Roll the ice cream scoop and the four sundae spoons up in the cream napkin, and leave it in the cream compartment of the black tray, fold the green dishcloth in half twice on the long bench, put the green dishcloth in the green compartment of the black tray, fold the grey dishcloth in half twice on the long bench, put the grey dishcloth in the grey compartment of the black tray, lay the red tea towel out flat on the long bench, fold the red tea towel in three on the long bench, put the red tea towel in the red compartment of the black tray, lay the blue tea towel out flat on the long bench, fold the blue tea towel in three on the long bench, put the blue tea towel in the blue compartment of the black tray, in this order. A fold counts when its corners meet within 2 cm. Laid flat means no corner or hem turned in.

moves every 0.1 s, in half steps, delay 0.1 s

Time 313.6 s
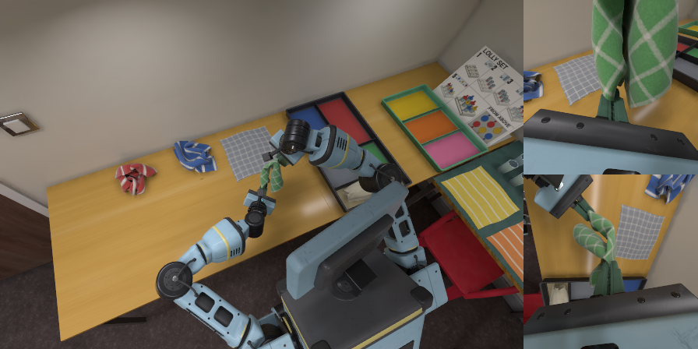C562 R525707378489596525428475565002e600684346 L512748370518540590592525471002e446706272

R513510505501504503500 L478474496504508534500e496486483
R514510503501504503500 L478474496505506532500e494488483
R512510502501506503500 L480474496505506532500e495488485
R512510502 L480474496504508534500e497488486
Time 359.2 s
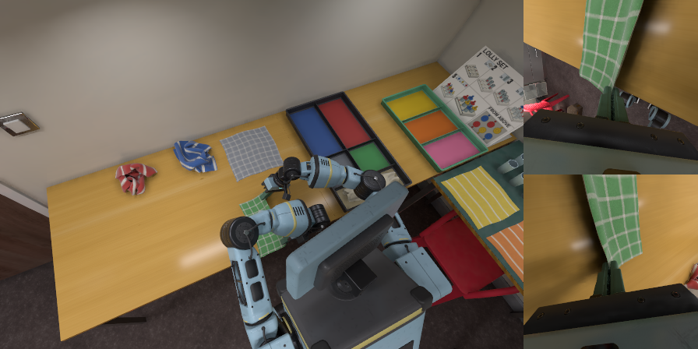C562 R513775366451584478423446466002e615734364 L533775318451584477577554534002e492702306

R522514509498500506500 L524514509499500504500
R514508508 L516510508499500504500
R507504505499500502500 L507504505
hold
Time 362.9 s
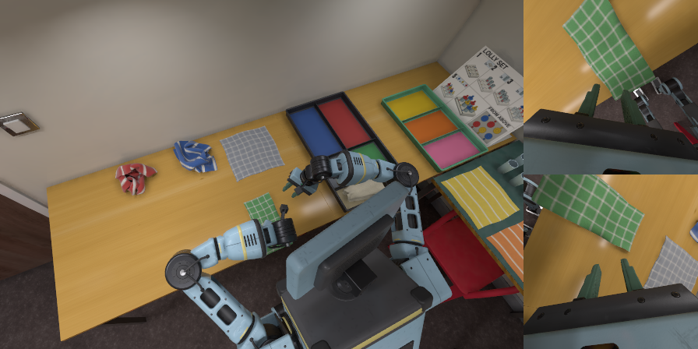C562 R539756365458591496418464545036e638718365 L518756320489597522588520456039e453701279

R518494488490528498500 L470492499505534491500
R520494488490528498504 L472492500505532491500
R518494488490528498500e515484495 L474494501505532493500
R518494488490528498500 L475496499507534494504
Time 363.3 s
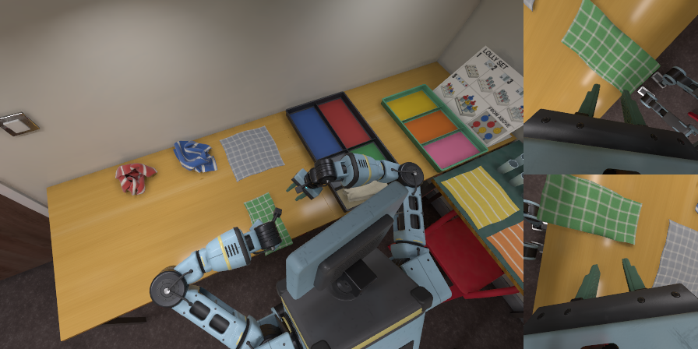C562 R543755362459591498429470564041e641716364 L512755320501596527575517436039e444707268

R518492488490528498500 L472496500507534492500
R518492488488528498500 L470496501505532491500
R517492489488530498500 L470494501505532493500
R519496490491528496503 L472492500505532493500
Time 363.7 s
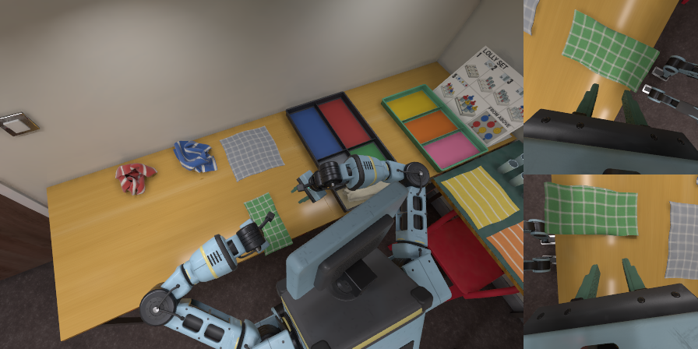C562 R546754359460592500445476580041e644713363 L506754320514594530558517420043e438713257

R516498491493522497500 L481494499505526493500
R509498493494516498500 L487498499504520495504
R504498495 L494500500
R501498498500502500500
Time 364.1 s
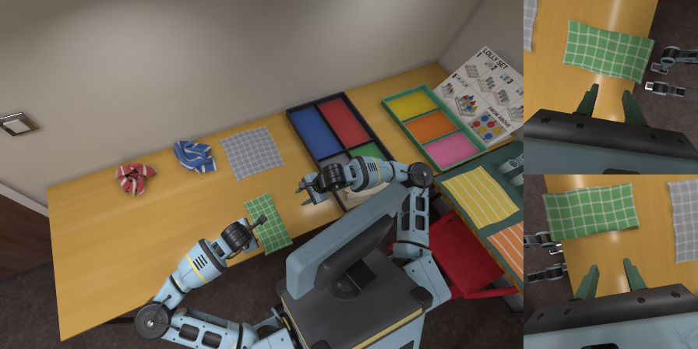C562 R550753357462593501459482590044e647712362 L502753319524593529541518411043e435717250

L500500500500500500497
hold
hold
hold
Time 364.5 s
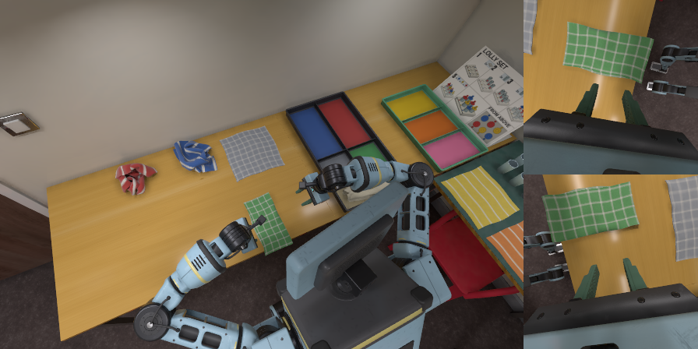C562 R550753357462593501460482590044e647712362 L501753319524592529540518410044e435717250

hold
B497502500
B490508500
B480517499
B472524499
B468528499
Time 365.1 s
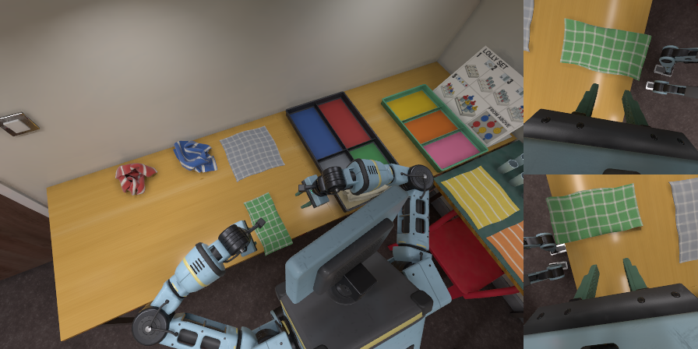C562 R549753353462593501460483590044e645712357 L500753315524593529540517410044e433717245

B469527499
B474523499
B482516500
B492507500
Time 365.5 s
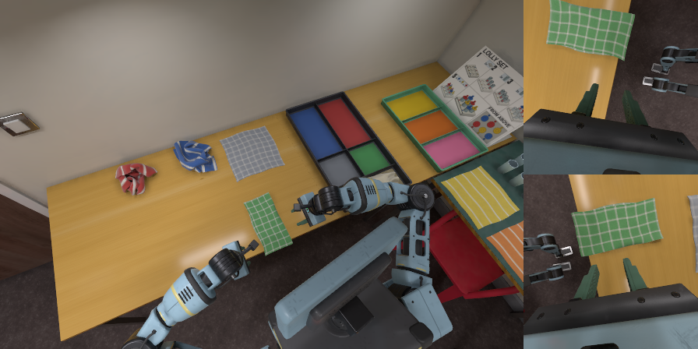C562 R544752335462593502460482590044e641712340 L495753297525592529540518410044e428717228

hold
hold
R501502503
hold
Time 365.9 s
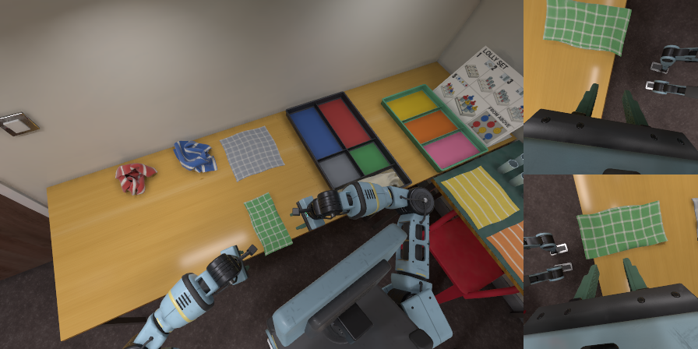C562 R543753333462593501460482590044e640712338 L495753296524593529540518410044e427717226

hold
L500500500
hold
hold
R498506495501500503500 L509506504503500499504
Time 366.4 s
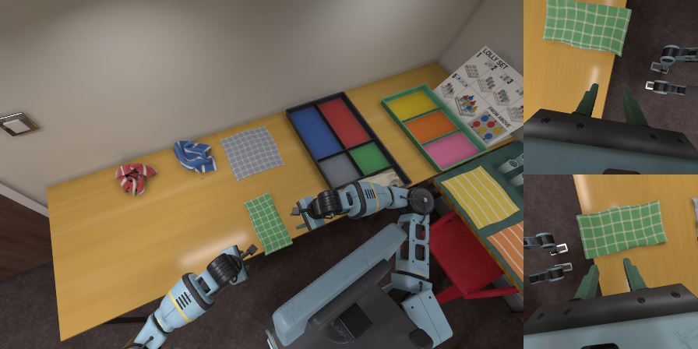C562 R543753333462593501460482590044e640712338 L494753295524592529540518410044e427717226

R496514488504498506505 L518514509507502498500
R496526483505498508500 L528522515511502498500
R497532480506498513503 L535528520514502497500
R498532478508496514500 L536532523514502497500
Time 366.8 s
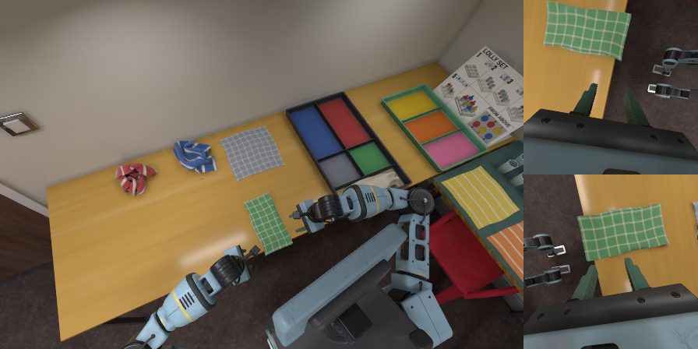C562 R542756331459591503460479589049e641714338 L498755297526591533540522411048e428719228

R499530476508496514500 L537532521514502497500
R499530476508498514500 L537530521514504497500
R498530478506498513503 L539530522515504495503
R497530480506496513500 L536532523515502495500e507518522
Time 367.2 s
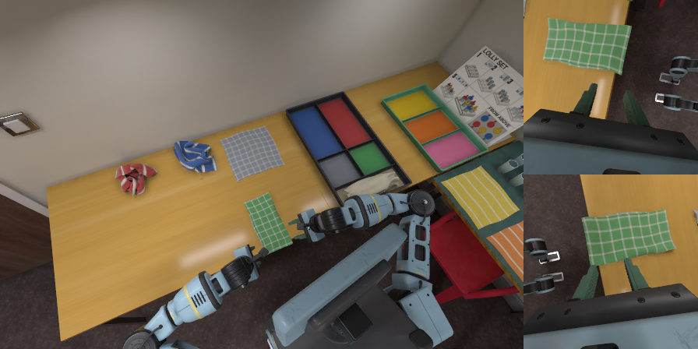C562 R542763325449586507461470587048e645719338 L506762302528586542538530413048e429723233

R497532480508496514500 L534534522514502497500
R497534480508496512500 L535534520514502497500
R498536482508498512500 L532534517516502498500
R495542485509498510500e500530500 L525538514514502501500
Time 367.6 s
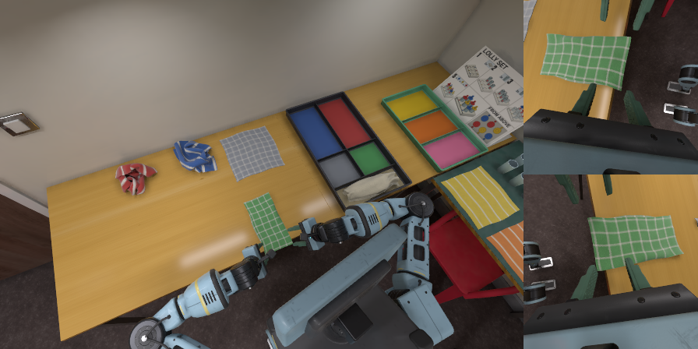C562 R541770321441580510462461584051e647725338 L514770307532580550538538416051e431728239

R489546489512500507504e490530505 L515542510513500505504
R484544498517500507500 L508544514517500507500
R481538505518500509500 L503538520519500507500
R484524513518500509500 L495524524519500507500
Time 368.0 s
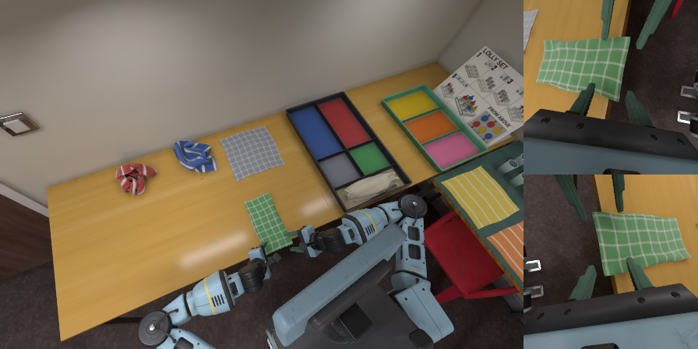C562 R539779319436575517464451579055e645732338 L518778310530575559536549420055e433736242

R490510520515500506500 L491510522516500508500
R494498515509500504500 L493500512
R498492506504500501496 L499494504502500501496
R500486500 L500488500
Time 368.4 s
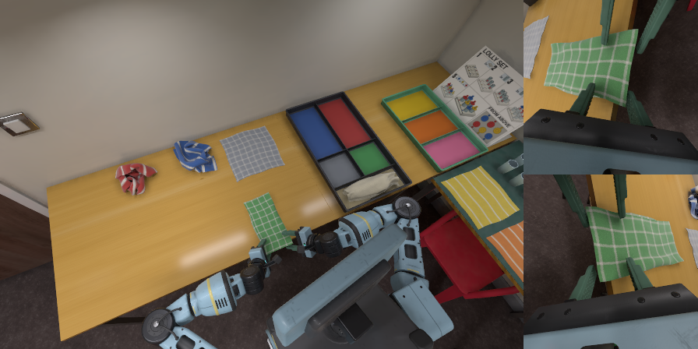C562 R536782322433570525467441574055e644737338 L517782314526570567533558426055e433740242

R501482498500500500493 L501486496500500500494
R501482498 L503484497e499484504
R500482500 L503482499500500500497
R500484500 L500482500
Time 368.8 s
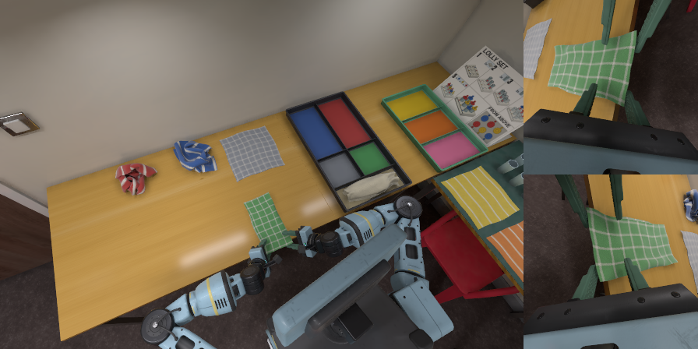C562 R536778322432569525467441574048e644735338 L517779314526570567533559426048e433738243

R500484500500500500496e497480501 L500484500
R500486500e499482502 L500486500
R498488499 L500490500
R500494500 L500494500
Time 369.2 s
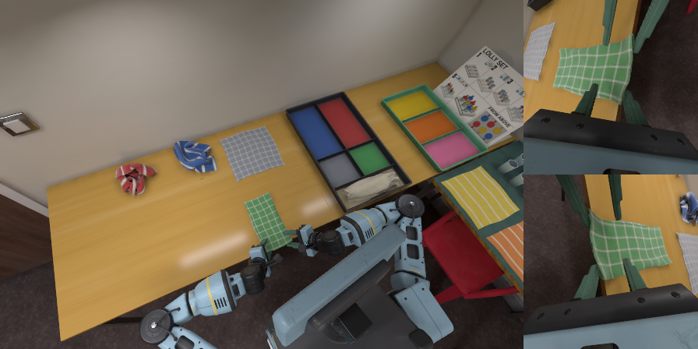C562 R536775322432569525467441574044e644732338 L517775314526570567533559426045e433736243

L499498502500500500503
hold
L500500500500500500496
hold
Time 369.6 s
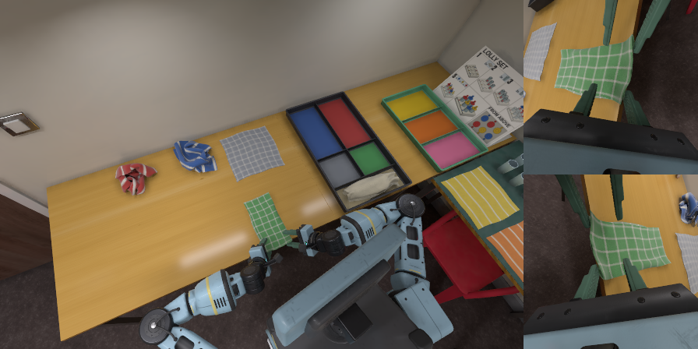C562 R536774322433569525467441574044e644731339 L517774314526570567533559426048e433736243

hold
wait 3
R500500500500500500495 L500500500500500500494
R500500500500500500492
R500502500500500500494 L501502503500500500494
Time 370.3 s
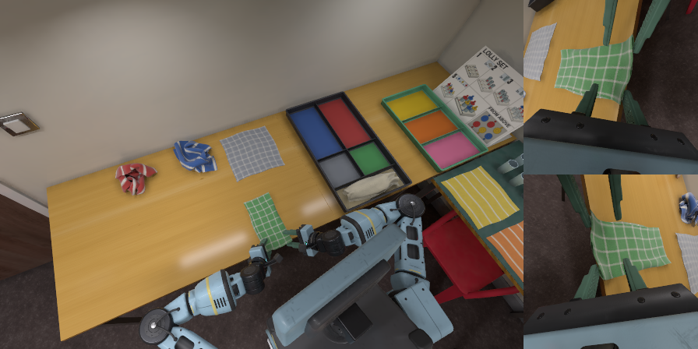C562 R536774322433569525467441574039e644731339 L517774314526570567533559426039e433736243

R500502500500500500492 L501502503502500501492
R500502500 L502502501500500500495
R501502498500500500494 L501502498500500500492
R501504496 L501504498
